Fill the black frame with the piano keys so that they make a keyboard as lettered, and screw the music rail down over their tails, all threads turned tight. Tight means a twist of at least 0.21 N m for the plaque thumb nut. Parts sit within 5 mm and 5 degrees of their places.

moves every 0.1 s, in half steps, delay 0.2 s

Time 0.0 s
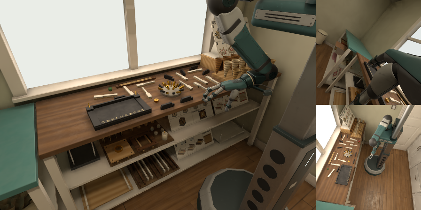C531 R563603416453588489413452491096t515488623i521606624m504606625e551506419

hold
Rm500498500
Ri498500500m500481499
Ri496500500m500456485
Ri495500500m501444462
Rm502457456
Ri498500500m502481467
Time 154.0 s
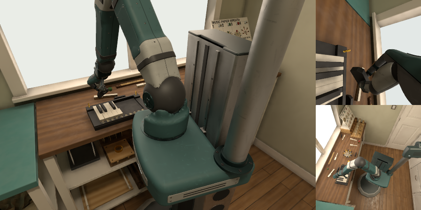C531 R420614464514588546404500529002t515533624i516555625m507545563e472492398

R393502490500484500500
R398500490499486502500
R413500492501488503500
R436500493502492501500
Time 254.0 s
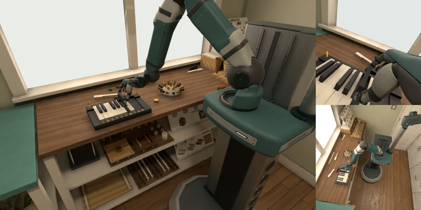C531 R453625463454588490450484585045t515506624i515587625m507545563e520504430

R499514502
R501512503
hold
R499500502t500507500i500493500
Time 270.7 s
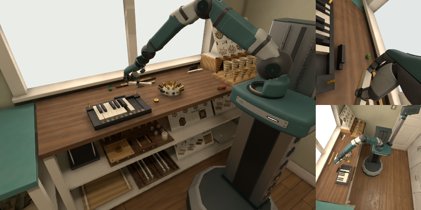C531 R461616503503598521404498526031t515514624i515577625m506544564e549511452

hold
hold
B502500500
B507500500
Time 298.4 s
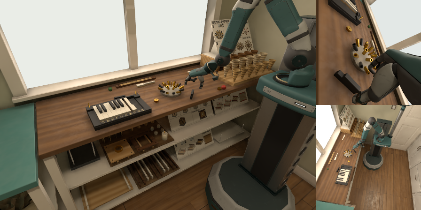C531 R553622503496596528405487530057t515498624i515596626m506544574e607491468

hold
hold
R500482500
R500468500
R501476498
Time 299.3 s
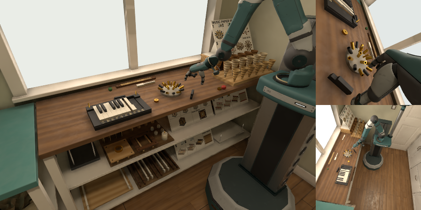C531 R553617504496596528405487530059t515496624i515597625m506544574e611488465

B506500500
B517500500
B529500500
B540500500
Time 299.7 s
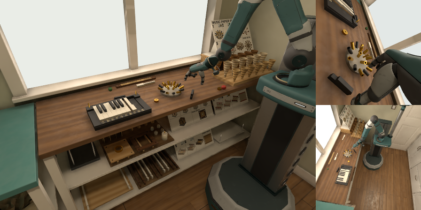C531 R552617503496596528406487530059t515496624i515597625m506544574e608488463

B549500500
B556500499
B561500499
B564500499
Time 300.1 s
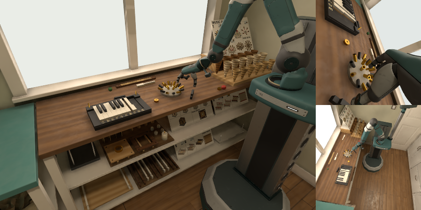C531 R535617493496596528405487530059t515496624i515597625m506544574e591488453

B565500499
B562500499
B558500499
B551500500
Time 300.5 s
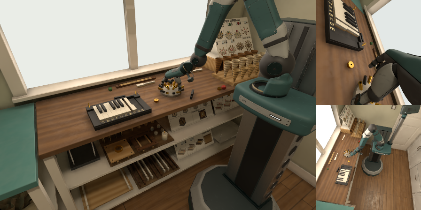C531 R512617479496596528406487530059t515496624i515597625m506544574e567488438

B542500500
B532500500
B521500500
B510500500
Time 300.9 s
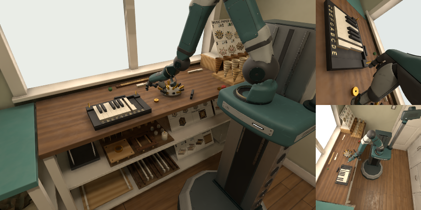C531 R494617468496596528406488530059t515496624i515597625m506544574e551488429

hold
hold
hold
hold
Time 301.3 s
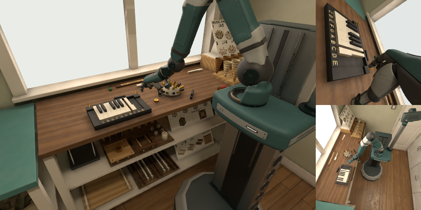C531 R491617466496596528406487530059t515496624i515597625m506544574e548488427

R525486516492516502500
R553476536482534505500
R573482549478546509500
R585494556475556510500
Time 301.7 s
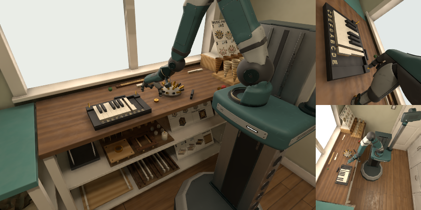C531 R494615468497597524409488539059t515496624i515597625m506544574e553485427

R593500563474560512500
R594500564475562513500
R597500561477562514500
R598500562477562514500
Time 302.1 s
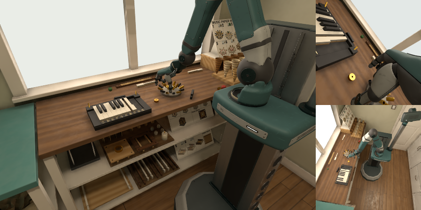C531 R512614479494600507434491574059t515496624i515597625m506544574e562483430

R598500562479564515500
R598500562480564516500
R599502560483562515500
R600506558483562515500
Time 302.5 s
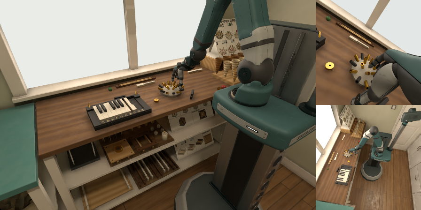C531 R531614491482598494476501597059t515496624i515597625m506544574e569483434

R594528554485558516500
R583552545489550514500
R556564531493532507500
R533564516498516503500
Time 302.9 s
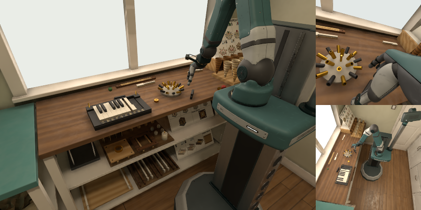C531 R548618502467594494519513597059t515496624i515597625m506544574e574486443

R516540505
R509514501
hold
hold
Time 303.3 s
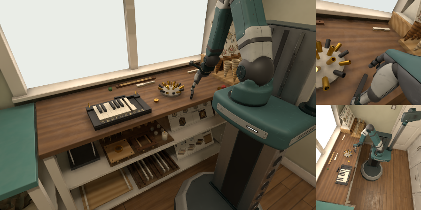C531 R554628505464593495529516594059t515496624i515597625m506544574e574492452

hold
hold
R497520498498498499500
R493540496498496499500
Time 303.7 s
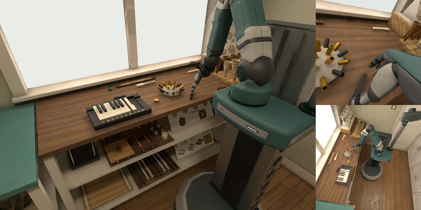C531 R554628505464593496529516594059t515496624i515597625m506544574e574492452

R494542498
R498530499
R501516498
hold
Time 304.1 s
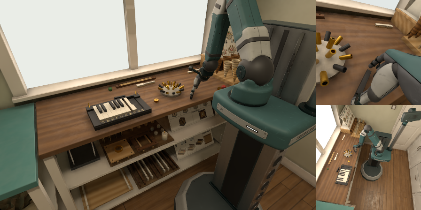C531 R553636505464593494527516595059t515496624i515597625m506544574e572498459

hold
Rt500507500i500494500
Rt500503500i500498500
Rt500507501i500494501m500500498
Rt500506500i500495500m501500500
Ri500496500m500500501
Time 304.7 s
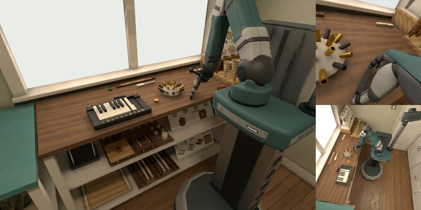C531 R553636505464593494527516595053t515501624i515593626m506544574e572498459

Rm500500501
Rt500501500
Rt500504500i500495500m500500498
Rt500507500i500491500m500500497
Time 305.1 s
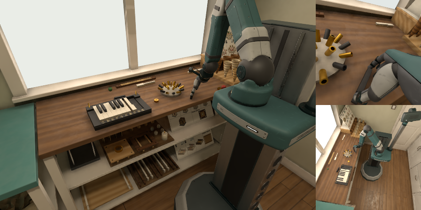C531 R553636505464593494527516595046t515506624i515590626m506544574e572498459

Rm500500497
R500496500t500510500i500491500m500500497
R500482500m500500497
R500462500t501510500i501491500m500500497
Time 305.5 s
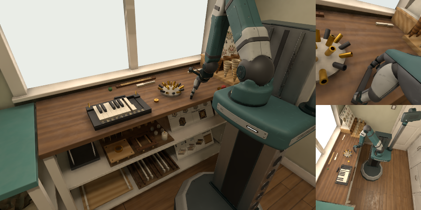C531 R553636505464593494527516595045t515506624i515588625m506544571e572498459

R500440500m500500497
R500428500
R500432500m500500497
R498448499
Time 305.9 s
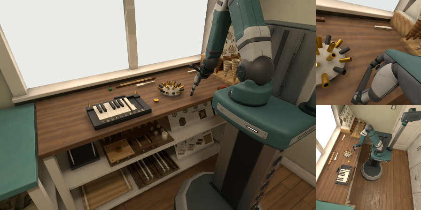C531 R554627505464593495527516595044t515506624i515588625m506544568e574490449

R498472499500498500500m500500497
hold
hold
R499500502m500501498
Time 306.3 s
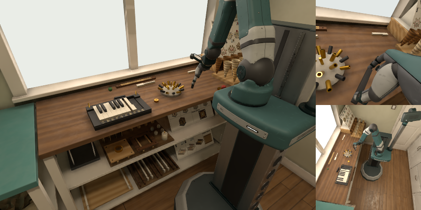C531 R554617505465593495527516595044t515506624i516588625m506544565e576485442

B501500500
B510500500
R500500500500500500500 B525500500
B537500500
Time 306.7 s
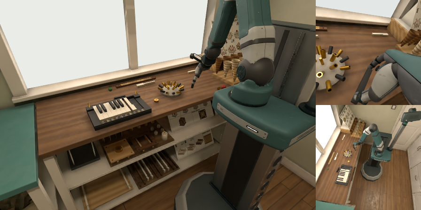C531 R553617505465593494527516595045t515506624i516588625m506545563e575485441

B540500500
B532500500
B517500500
hold
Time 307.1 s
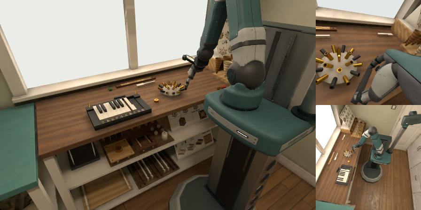C531 R540617496465593495527516595045t515506624i516588625m506545562e561485433

hold
hold
hold
hold
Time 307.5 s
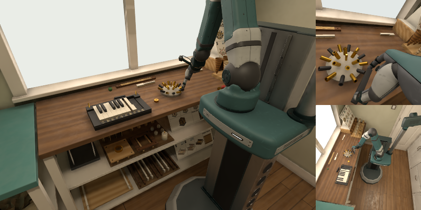C531 R538617496465593494527516595045t515506624i516588625m506545562e560485433

hold
R491474499499490494500
R480452494496476488500
R472460492493466481500
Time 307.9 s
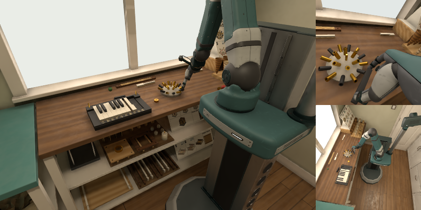C531 R538617495465594494526516595045t515506624i516588625m506545562e561484431

R467482493492458479500
R461494494492454479500
R460498492491454480500
R460498489491452480500
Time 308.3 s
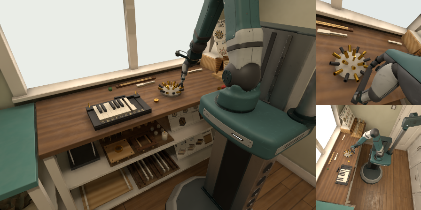C531 R532610494482597482501518598045t515506624i516588625m506545562e559483426

R459500491491452480500
R461500490493452481500
R463500488492452483500
R461500487492452483500
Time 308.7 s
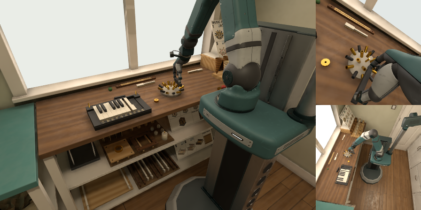C531 R525610491506596474470527592045t515506624i516588625m506545562e555484428

R460502489493452484500
R460500489492452486500
R462500485492452486500
R464502487492452486500
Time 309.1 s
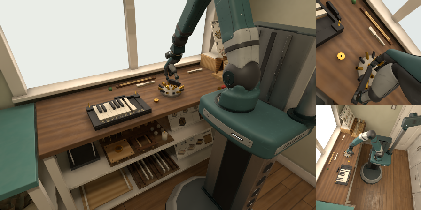C531 R518610489528593475443537573045t515506624i516588625m506545562e550486430

R464502487492452486500
R464500487491452487500
R465500485491450487500
R465502485491450487500
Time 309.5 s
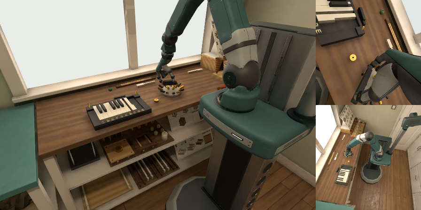C531 R511610487545588483425548546045t515506624i516588625m506545562e544489432

R465502488490452489500
R466500486490452489500
R467500484491450492500
R466500486491450492500
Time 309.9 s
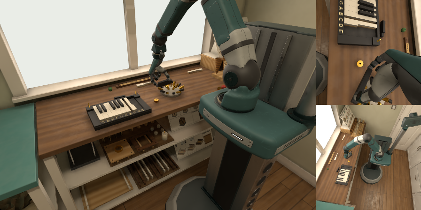C531 R504610484557582497419557512045t515506624i516588625m506545562e538492433

R468500487489450491500
R469502485488452490500
R469502485488452493500
R468500487488450493500
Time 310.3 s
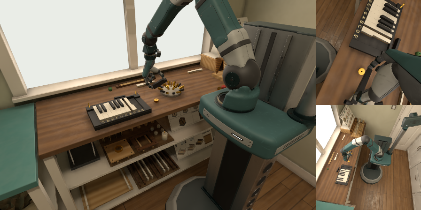C531 R497610482560579514425562477045t515506624i516588625m506545562e532496434

R469500485485450493500
R471500486485452493500
R470500488485452493500
R470500488484452495500
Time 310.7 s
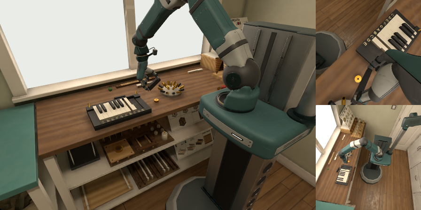C531 R490610479557577528443561445045t515506624i516588625m506545562e525500434

R470500488484452495500
R468498487483452497500
R470498488482452495500
R470500488479452496500
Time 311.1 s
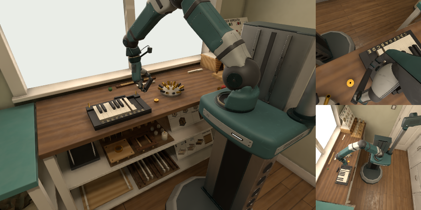C531 R483610477547579538471555422045t515506624i516588625m506545562e520505434

R469500490479454496500
R467498489479454499500
R468498487478454498500
R468498487476454497500
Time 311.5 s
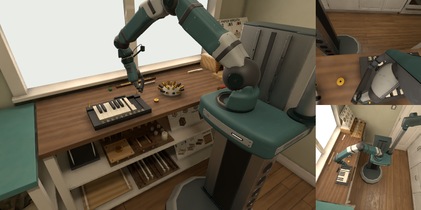C531 R475610474535584540503542409045t515506624i516588625m506545562e514510434

R466502490475456498500
R466516490475456498500
R469532490475460498500
R478550493484472499500
